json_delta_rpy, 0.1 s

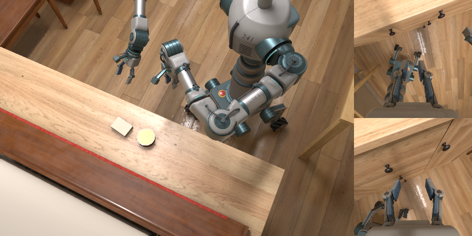R 582 -221 768, 59 17 -79, 27 -96 0, 60. L 426 -12 906, 10 3 -99, 28 -96 0, 26. Base. Camera 659 594 2112, -14 -35 -93, -88 47 -5

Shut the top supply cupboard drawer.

{}
